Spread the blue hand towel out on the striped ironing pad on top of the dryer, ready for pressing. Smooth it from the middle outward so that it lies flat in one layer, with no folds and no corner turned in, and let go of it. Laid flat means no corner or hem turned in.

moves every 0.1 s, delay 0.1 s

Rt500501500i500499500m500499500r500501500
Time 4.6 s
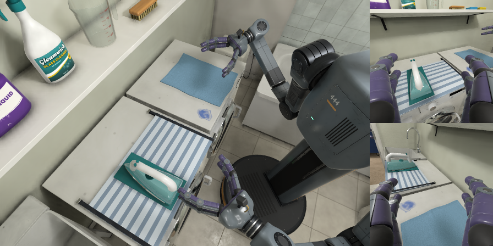C557 R539666449417528452446481582151t522413676i522587676m478587676r478413676e642706407 L518663302435514575576508564152t522588676i522412676m478412676r478588676e654705255

R496503493499499499500t500503501i500496501m500496501r500504501
R490509483498497498500t500510503i500485504m500485504r500515504
R483515472497496497500t500504500i500496500m500496500r500504500
R478518463497495497500t500503499i500498499m500498499r500502499
R475520459496494496500t500505498i500502497m500502497r500498497
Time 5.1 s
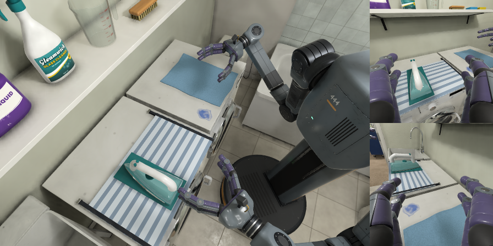C557 R532672437421529446440486579141t522419677i522579677m478579677r478421677e641707402 L518663302435514575576508564152t522588676i522412676m478412676r478588676e654705255

R475521458496494496500t500502499i500498498m500498498r500502498e493502484
R475521458497494496500t500509499i500491499m500491499r500509499e502500492
R475520458497494496500t500503501i500492502m500492502r500508502e508498501
R476521458498494496500t500511502i500483503m500483503r500517503e502499498
R475521458498494497500t500503500i500494500m500494500r500506500e494502492
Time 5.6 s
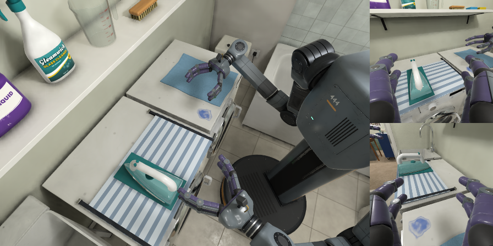C557 R517684411431531434430496571117t522430677i522567678m478567678r478433678e641707398 L518663302435514575576508564152t522588676i522412676m478412676r478588676e654705255

R474521457498494497500t500507499i500493499m500493499r500507499e493503495
R474521457499495497500t500505499i500501498m500501498r500499498e498501508
R475521458500495498500t500507499i500498499m500498499r500502499e496501508
R476521458500494499500t500508500i500497500m500497500r500503500e489503500
R476521458500494499500t500508500i500496500m500496500r500504500e484504495
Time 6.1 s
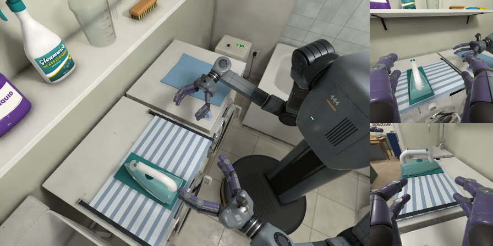C557 R504695390439532427423500564105t522439676i522563676m478563676r478437676e637708398 L518663302435514575576508564152t522588676i522412676m478412676r478588676e654705255

R475521457500494500500t500502500i500495500m500495500r500505500e482504494
R475520457501494500500t500507500i500490500m500490500r500510500e480503493
R475520457501495499500t500501500e479503492
R475520458501495500500t500499500i500498500m500498500r500502500e478502492
R475521457501495500500t500505500i500495500m500495500r500505500e477502491
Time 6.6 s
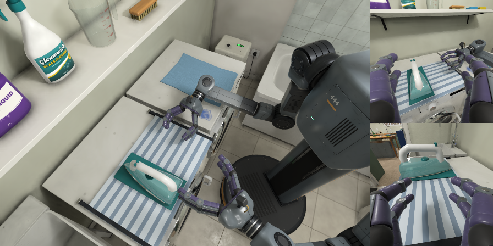C557 R491706366448533421416500555090t522444676i522553676m478553676r478447676e625710394 L518663302435514575576508564152t522588676i522412676m478412676r478588676e654705255

R475520457500495500500t500508500i500495500m500495500e476501495
R475520457500495500500t500510500i500495500m500495500e476501506
R478518463501497500500t500504500i500495500m500495500r500505500e479500507
R484514473501498500500t500504500i500495500m500495500r500505500e483500499
R491508484r500505500
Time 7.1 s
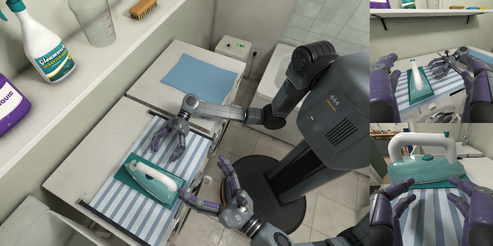C557 R479716345455534417412500548075t522453676i522547676m478547676r478452676e613710394 L518663302435514575576508564152t522588676i522412676m478412676r478588676e654705255

R496503493500500500500t500507499i500491499m500491499r500508499
Rt500501500i500499500m500499500r500501500
hold
Rr500498500
hold
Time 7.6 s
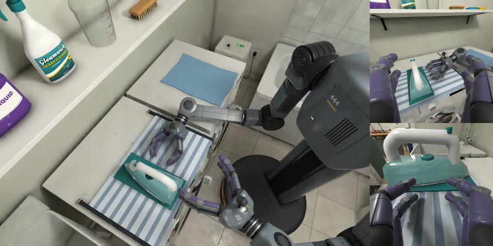C557 R478717343455534417412500548069t522456676i522544676m478544676r478456676e612710394 L518663302435514575576508564152t522588676i522412676m478412676r478588676e654705255

hold
R498503497
R496506493
R495507489
R494506488
R494503488
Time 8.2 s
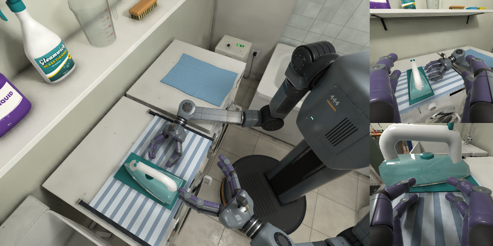C557 R476719339455534417412500548069t522456676i522545676m478545676r478456676e611710392 L518663302435514575576508564152t522588676i522412676m478412676r478588676e654705255

R495501489
R496500492
R496500492
R496500493r500500501
hold
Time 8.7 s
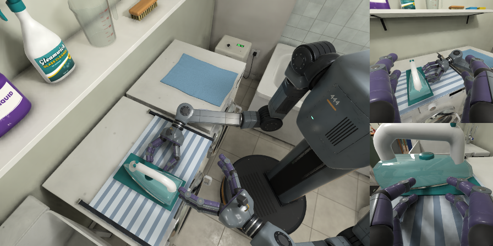C557 R474720336455535418412500548069t522456676i522545676m478544676r478455675e609710392 L518663302435514575576508564152t522588676i522412676m478412676r478588676e654705255

hold
hold
R497501492e498499492
R494501487r500500501
R492501483
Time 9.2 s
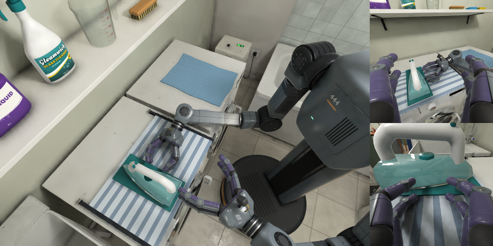C557 R473720335456535417412500547070t522456676i522545676m478545676r478455676e608709390 L519663302435514575576508564152t522588676i522412676m478412676r478588676e654705255

R491501482
R492501483
R494501487r500500501
R497501492
hold
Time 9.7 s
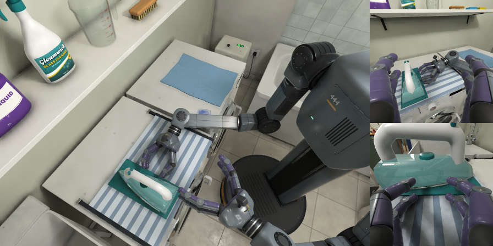C557 R470720329456535417412500547070t522456676i522545676m478545676r478456676e605709388 L518663302435514575576508564152t522588676i522412676m478412676r478588676e654705255

hold
R500493503500501500500i500499500m500499500r500500501 Lt500497501i500504501m500504501r500496501
R502484513501502500500t500501500e505501502 L500500499499500499500t500493502i500511503m500511503r500489503
R504478529501504499500t500504499i500494499m500494499r500506499e508501507 L500500500498500498500t500498501i500503501m500503501r500497501
R506475541502506499500t500508499i500489499m500489499r500512498e509502514 L502500503498500498500t500492502i500512503m500512503r500488503
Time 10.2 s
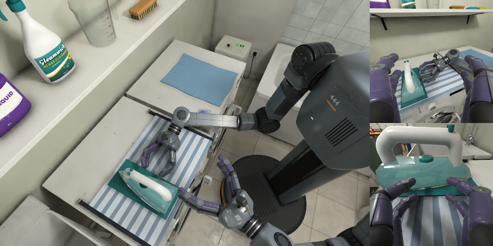C557 R470715332454536419413500549069t522456676i522544676m478544676r478456677e606709390 L518663302435515575576508564146t522583677i522418677m478418677r478582677e654704254

R504476548502507499500t500503500i500496500m500496500r500505499e507502518 L503501508499501497500t500500498i500499498m500499498r500501498
R502478550502507498500i500501500m500501500r500499500e504501518 L504503511499502497500t500499498i500500498m500500498r500500498
R500481551502506498500m500504501e501500518 L504504513499502497500t500500498i500498497m500498497r500502497
R499483551502506499500i500502500m500502500r500498500e499500518 L505505515499502496500t500497501i500503501m500503501r500497501
R498484553502507498500e498499519 L506505518499503496500t500487502i500517503m500517503r500483503
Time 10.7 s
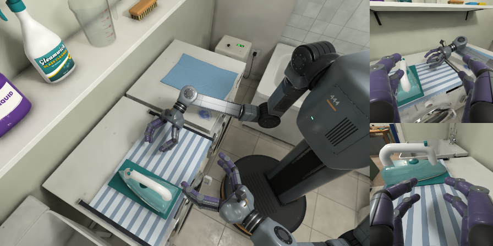C557 R472704360445540427420500560061t522460676i522540676m478540676r478460676e609710400 L520665307438520576578505562141t522581676i522421676m478421676r478579676e653704252

R498485554502507498500t500501500m500499500e498498519 L507506521499503496500t500494500i500504500m500504500r500496500
R498488553502507498500t500504499i500494499m500494499r500505499e498498518 L508507522499503496500
R499490553502507498500t500502500i500498500m500498500r500502500e498498518 L508508523498503496500i500497498m500497498r500503498
R499492554503508498500t500505499i500493499m500494499r500507499e499498518 L508507524498504497500t500500499i500501499m500501499r500499499
R500495554503508498500t500501501i500500501m500500501r500500501e500498518 L509508526497504497500t500497499i500503499m500503499r500497499
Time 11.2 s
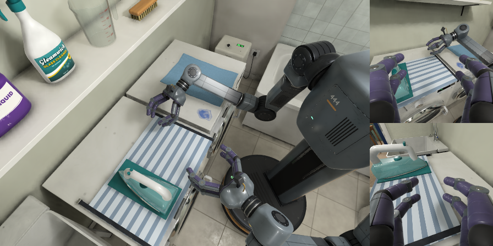C557 R471697390437545436429500570055t522463676i522537675m478537675r478463675e608708410 L524669319444527579582501558128t522574676i522427677m478427677r478573677e652704252

R502499554502508498500t500503500i500495500m500495500r500504500e501498517 L510509529497504497500t500494500i500503500m500503500r500497500
R503501554502508498500t500499501i500501501m500501501r500499501e502497516 L510509531497504498500t500493500i500504500m500504500r500496500
R504503555502508498500t500501500i500500501m500499500e503497515 L511510535496504498500t500491500i500505500m500505500r500495500
R504505554502508498500i500499500r500500501e503496515 L513511539496504497500t500494500i500508500m500508500r500492500
R505507554502508498500t500504499i500494499m500494499r500506499e503496515 L514512542496505497500t500493500i500510500m500510500r500490500
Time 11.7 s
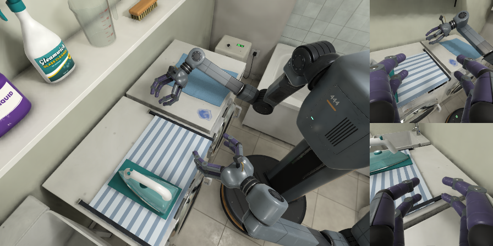C557 R473698423430550449442500581051t522465676i522535676m478535676r478465676e609707419 L531675339452535581586500551110t522563676i522434676m478434676r478566676e650704254

R505508554502508498500t500502500i500498500m500498500r500502500e502496514 L515513545496505498500t500501501i500505501m500505501r500495501
R505509552502508497500t500504499i500494499m500494499r500506499e501496514 L515515548496505498500t500492501i500516500m500516500r500484500
R505509549502508497500t500499500i500501500m500501500r500499500e501496513 L515515550496505497500t500499500i500505500m500505500r500495500
R505509545502507498500t500500501e501496512 L514516550495504497500t500492499i500509499m500509499r500491499
R504509541501506498500t500499501m500502501e501497510 L513516550495504498500t500493499i500504499m500504499r500496499
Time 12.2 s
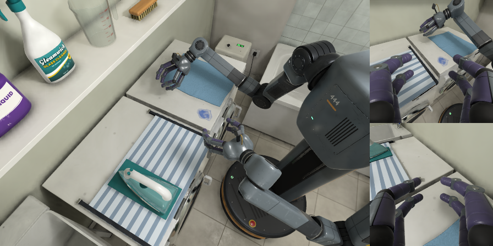C557 R476703451426555461453500588045t522467676i522531675m478531675r478469675e610705426 L540684366461543581590500544091t522557676i522447676m478447676r478552676e644707262

R503508535501506499500e500497508 L513517550496504498500t500491500
R503508529501505499500e501498506 L511518550497504498500t500492500i500505500m500505500r500495500
R503508525501505499500e501498505 L510519550497503498500i500505500m500505500r500495500
R502508523501505499500e500498504 L509521550496503498500t500492500i500505500m500505500r500495500e489502528
R501508522501504499500 L508521550496503499500t500495500i500505500m500505500r500495500e489501529
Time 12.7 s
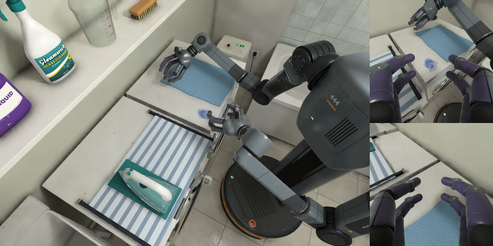C557 R477707468424557468462500592046t522467676i522532675m478533676r478468676e610703430 L546694394468550580593500537072t522546676i522455676m478455676r478545676e638708276

R501508520500504500500 L507522550497503499500t500492500i500505500m500505500r500495500e490501529
R501507517500503500500 L506523550497502499500t500495500i500505500m500505500r500495500e490499530
R502507514500503500500 L505521546498502499500t500495500i500505500m500505500r500495500
R501503508501502500500 L504512528t500497500i500505500m500505500r500495500e485496508
L501504508i500503500m500503500r500497500e480496489
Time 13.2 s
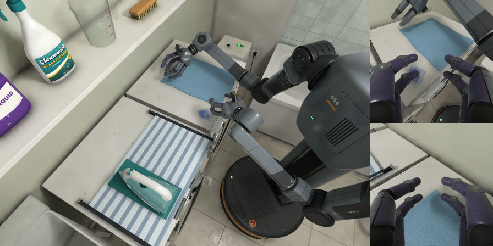C557 R478711476422557472467500594046t522467676i522532675m478533676r478468676e609703431 L550705417472555579594500533058t522537676i522461676m478461676r478539676e631708289

L499500498500500500500t500491498i500512498m500512498r500487498e477494480
Lt500497500i500503500m500503500r500497500e476492479
R500500500 Lt500501500i500500501m500500501r500500501e476491480
L500501500i500496501m500496501r500505501e476490481
Le476489482
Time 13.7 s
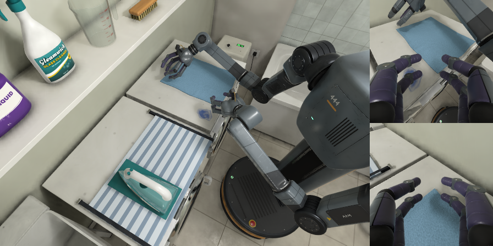C557 R478711476423557473467500594046t522467676i522532675m478533676r478468676e609703431 L550705418472555579594500534049t522534676i522466676m478466676r478534676e619703278

Le476487483
Le476486484
Le476485485
Le477484486
Le477482487
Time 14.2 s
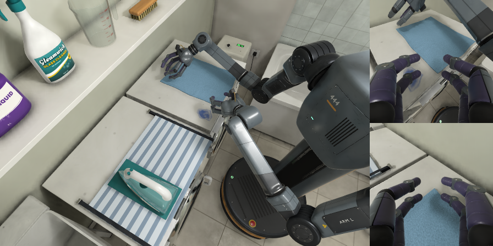C557 R478711476423557473467500594046t522467676i522532675m478533676r478468676e609703431 L550705418472555579594500534052t522536676i522465676m478465676r478536676e606696269

Le477481487
Le478481489
Le478480490
Le478479491
R500501501 L501503506i500501500m500501500r500499500e477478498
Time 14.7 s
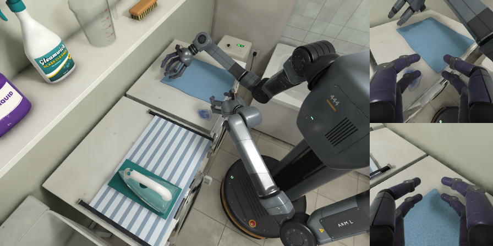C557 R478711476423557473467500594046t522467676i522532675m478533676r478468676e609703431 L550705417472555579594500534052t522536676i522465676m478465676r478536676e594685263

R501504504500501500500 L502512525499501499500t500494499i500509498m500509498r500491498e479485519
R501506506 L503519540498502499500t500496500i500503500m500503500r500496500e486496537
R500507505 L503518538t500494499i500509498m500509498r500491498e494502536
R500504503 L502513526498501500500t500501501i500498501m500498501r500501501e498503526
L501506511t500501501r500502501
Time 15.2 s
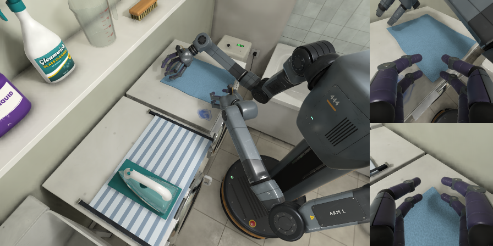C557 R478714479422557473467500595046t522467676i522532675m478533676r478468676e609703431 L551714433474557578595500532040t522530675i522472675m478472675r478528675e587682277

hold
hold
hold
R498506499 L498506508
R497512496 L497512514
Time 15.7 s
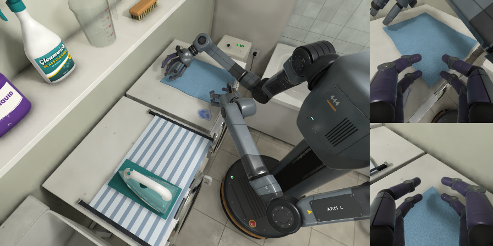C557 R478714478422557474468500595046t522467676i522532675m478533676r478468676e609703431 L551714434474558577595500532045t522532676i522468676m478468676r478532676e587682279

R497518496 L497517513
R498521497 L498520509
R499517498e500502493 L500518504
R501512499t500505500i500497501m500496500r500503501e499502494 L500512501t500495500i500504500m500504500r500495500
R502505499t500506500i500496501m500495500r500504501 Li500505500m500505500
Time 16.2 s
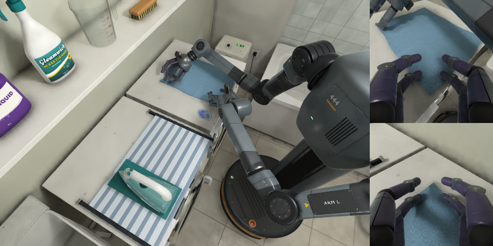C557 R477723477422557473467500595046t522467676i522532675m478532676r478468675e609704428 L550723440474558578595500532045t522532676i522468676m478468676r478532676e588684284

R503503499t500509500i500492500m500491500r500508500 L498504500t500495500i500509500m500509500r500491500
R502504499i500494500m500495500r500505500 L496504501t500495500i500505500m500505500r500494500
R502504499t500509500i500491500m500491500r500509500 L496503501t500491500i500508500m500508500r500491500
R503503499500500499500t500506500i500489500m500489500r500513500 L496503501t500497500i500501500m500501500r500498500
R503503499t500506500i500494500m500494500r500506500 L496503501t500494498i500509497m500509497r500490497
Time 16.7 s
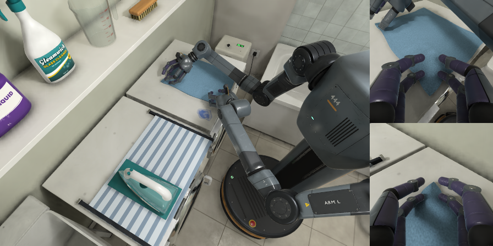C557 R478723476422557474468500595024t522479676i522523676m478524676r478475676e611704428 L549723440474557578595500532025t522522676i522477676m478476676r478524676e588683285

R503504499t500506500i500494500m500494500r500507500 L496503501t500496500i500503500m500503500r500496500
R502504499t500506500i500494500m500494500r500507500 L496503501i500504500m500504500r500495500
Rt500506500r500506500 L497503501t500497501i500502501m500502501
R501503499t500506499i500494499m500493499r500507499 L498502500t500495500i500503501m500503501r500496501
R501497499t500506500i500494500m500493499r500508499 L498496500t500495500i500504501m500503501
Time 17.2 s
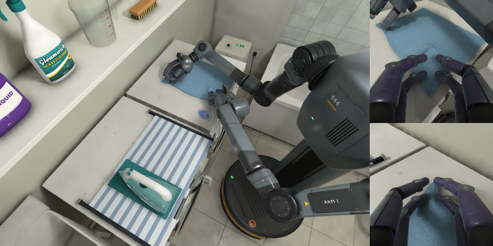C557 R479723476422557474468500595005t522488676i522513676m478515677r478484677e612704427 L548723441474557578595500532015t522516676i522483675m478481675r478518676e588683285

R500490499t500505500i500494500m500493499 L497489500t500495500i500504500m500504500r500495500
R500480498t500504500i500495500m500494500r500506500e499499502 L497480500t500495500i500505500m500505500r500494500
R501475497t500506500i500494500m500495500r500506500e498499503 L498475499t500495500i500506500m500505500r500494500
R501477497i500493499m500495500r500506500e499498504 L499478498t500495500i500505500m500505500r500494500
R501485498m500494499r500507499 L499484499t500495500i500506500m500505500r500494500
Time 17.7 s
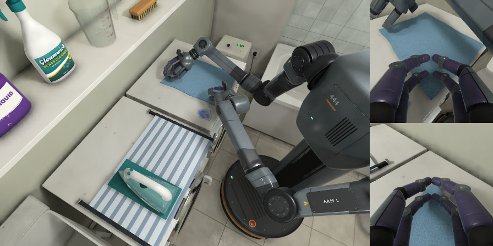C557 R480714474422557474468500595000t522494678i522509678m478508677r478492677e612704429 L546714440474558578595500532000t522508676i522490676m478487676r478510676e585680285

R500492500t500501498i500496498m500498499r500503499 L499492500t500498500m500505500
Lm500505500
Rt500501498 Lt500494497i500509496m500507497r500492496
Rt500504498i500494497m500494497r500505497 Lt500489494i500516492m500514493r500485492
Rt500512495i500483492m500483492r500517492 Lt500483491i500524487m500522488r500476487
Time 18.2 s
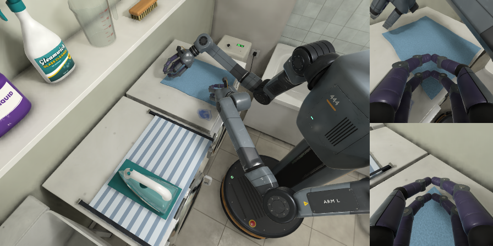C557 R480712474423557474468500595000t522493677i522508677m478508677r478492677e612703430 L546712440474558577595500532000t522506676i522492676m478492676r478506676e585680285

Rt500513493i500481490m500481490r500519490 Lt500477487i500534480m500531481r500467480
Rt500514493i500480490m500480490r500519490 Lr500468481
Rt500512494i500481491m500481491r500518491
R500500499t500518491i500473485m500474486r500526486 Lm500530482
Rt500517491i500474486r500525486
Rm500475487r500525487
hold
Rt500517491i500474486m500474486r500526486
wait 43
R500501500m500475487r500525486 L501500499i500532481m500530483r500470482
R500502501t500511494i500481490m500482491r500518491 L502502499t500485492i500523487m500522489r500478488
R500504501t500496498i500500497m500501497r500499497 L503504498t500503498i500502496m500501497r500500497
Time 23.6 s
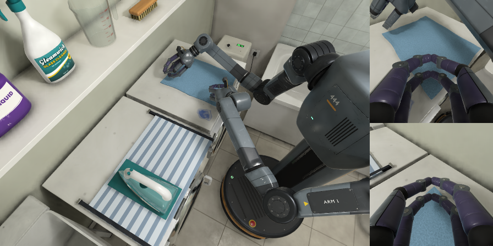C557 R479712475423557473468500595000t522494676i522507676m478507676r478493676e611704430 L546712440474558577595500532000t522505675i522492676m478492675r478505675e585680285

R500506501t500496500i500502499m500503500r500497500 L503506498t500505500i500497499m500497500r500505500
R500510501t500489500i500512500m500512500r500488500 L503510498t500513501i500488501m500488501r500514501
R500514501t500495501i500507501m500506501r500494501 L503515498t500506502i500494502m500494502r500507502
R500518500t500488501i500513501m500512501r500487501e500503493 L502518498t500512501i500488501m500488501r500513501
R500519500t500484500i500517500m500517500r500483500 L501519499t500516500i500484500m500484500r500516500
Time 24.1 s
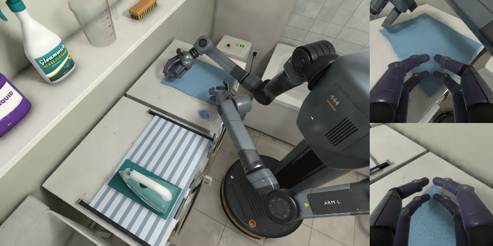C557 R479718475423557473467500595011t522485676i522515676m478515676r478485676e612704428 L548718439474558578595500532012t522516676i522485676m478484676r478516676e587682284

R500516500t500482500i500518500m500519500r500481500 L500517499t500518500i500482500m500482500r500518500
R501511500 L500512499i500486500
R501506500i500507500m500507500r500493500 Lr500507500
Rt500498500m500504500r500495500 L500503499m500495500r500505500
Rm500504500 Lr500505500
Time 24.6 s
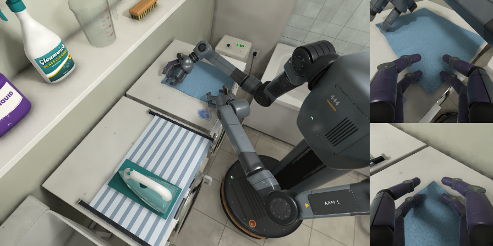C557 R480723475422557473468500595049t522466676i522534676m478533676r478468676e612704427 L548723439474557578595500532050t522534676i522466676m478468676r478532676e588683284

Rr500495501
R500503500t500504500i500496500m500498501r500501501 Lt500495500i500505500m500502501r500499501
Rt500503499i500495499m500496500r500503500 Lt500495499i500505499m500503500r500496500
Rt500511497i500484496m500485497r500514497 Lt500488497i500516496m500514497r500485497
Rt500501500i500498500m500498500r500502500 L499503500t500497499i500504499m500503500r500497500
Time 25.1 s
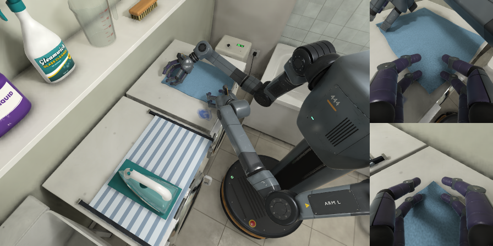C557 R480723475422557473468500595040t522470675i522529675m478529675r478471675e612705427 L548723439474557578595500532038t522529675i522471675m478471675r478529675e588683284

Rt500508498i500489497m500489497r500512497 Lt500491498i500512497m500512497r500489497
Rt500497502i500505502m500505502r500495502 Lt500504501i500494502m500494502r500506502
Rt500501501i500500501m500501502r500499502 Lt500500501i500499502m500499502r500502502
Ri500501501m500501501r500499501 Lt500500501i500501501m500501501r500498501
Rt500508498i500487497m500489497r500511497 Lt500499501i500500501m500500501r500500501
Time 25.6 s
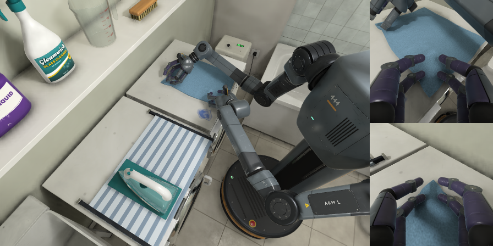C557 R480723475422557474468500595034t522472676i522526675m478525675r478475675e612705427 L548723439474557578595500532033t522526675i522474675m478475675r478525675e588683284

Rt500502500i500498500m500498500r500502500 Lt500495499i500508498m500507499r500493499
Rt500509498i500489497m500488497r500512497 Lt500501501i500498501m500499501r500502501
Rt500498502i500507503m500506503r500494503 Lt500501500
Rt500501501i500501502m500502502r500498502 Lt500498501i500500501m500502501r500499501
Rt500500501i500500501m500501501r500499501 Lt500495499i500507498m500506499r500494499
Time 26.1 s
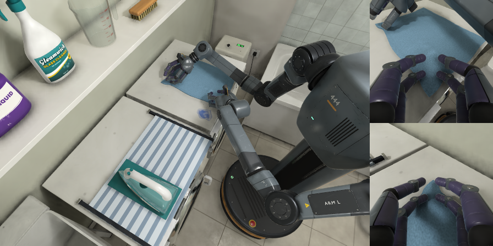C557 R480724475422557473468500595022t522479675i522519675m478519674r478481674e612705427 L548723439474557578595500532030t522525676i522476676m478477675r478523675e588683284

Rt500508497i500488496m500490497r500510497 Lt500497500i500503500m500502500r500499501
Rt500503499i500496499m500498500r500502500 Lt500494498i500509497m500510497r500491497
Rt500506498i500491497m500491497r500509497 Lt500489496i500516494m500518494r500484494
Rt500500502i500502503m500501503r500500502 Lt500496501i500503501m500504501r500497501
Rt500501502 Lt500503501i500496502m500498501r500504502
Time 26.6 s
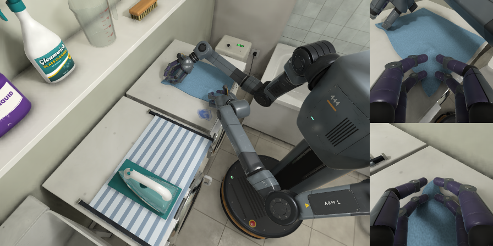C557 R480724475423557473468500595009t522484674i522512673m478514673r478484674e612705427 L548723439474557578595500532003t522513673i522491672m478487674r478511672e588683284

Rt500501500i500498500m500498500r500503500 Lt500497499i500504499m500508497r500495499
Rt500511496i500483493m500485494r500517494 Lt500501500i500497501m500499500r500503501
Rt500500501i500502500m500502501r500500501 Lt500494499i500507498m500509498r500493498
Rt500497502 Lt500491497i500512495m500515494r500487495
Ri500510504m500510505r500493504 Lt500488495i500517493m500519492r500483493
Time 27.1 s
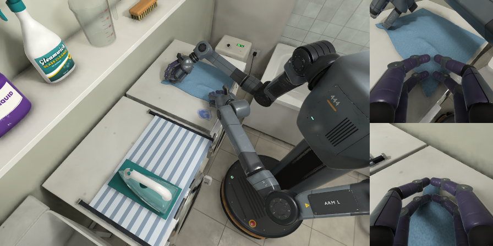C557 R480723475423557473468500595006t522486676i522512674m478511674r478487674e612705427 L548723439474557578595500532000t522510673i522492673m478488674r478510673e587683284

Rt500502501i500500502m500502503r500500502 Lt500502502i500496503m500495502r500504503
Rt500506498i500493498m500495498r500506498 Lt500502502i500497503m500498502r500504503
Rt500504500i500497500m500498500r500503500 Lt500494498i500508497m500510496r500493497
Rt500506497i500491496m500490496r500510496 Lt500501501i500499501m500499501r500502502
Rt500511495i500484493m500483493r500518493 Lt500494498i500510496m500509497r500491497
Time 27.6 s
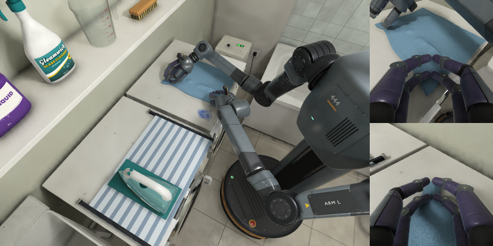C557 R480723475422557474468500595003t522489675i522511675m478511675r478488675e612705427 L548723439474557578595500532000t522509674i522493673m478492673r478506673e588683284

Rt500501500i500498500m500499500r500503500 Lt500503502i500495503m500496503r500505503
Rt500500502i500501503m500502503r500495502 Lt500497499i500504499m500504499r500498499
Rt500501502i500500503m500505503r500495502 Lt500500501i500499502m500499502r500502502
Rt500503501i500498501m500504502 Lt500497501i500502501m500502501r500499502
Rt500505500i500495500 Lt500497501i500502501
